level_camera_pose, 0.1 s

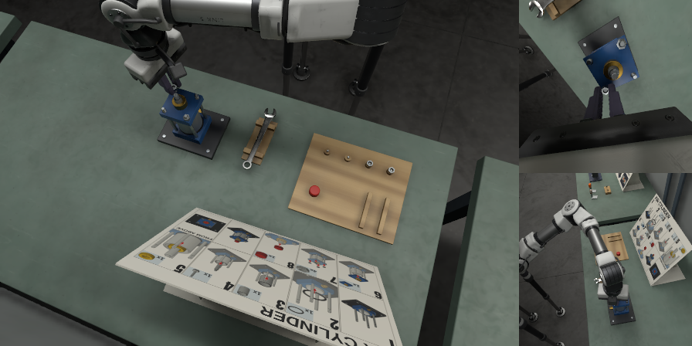R -219 599 411, 0 100 1, -58 1 -82, 12. Base. Camera 747, -5 94 33, 100 5 0
R445650353500600501442501418012 B500500500

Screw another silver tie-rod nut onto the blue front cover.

R445651353500600501442501418000
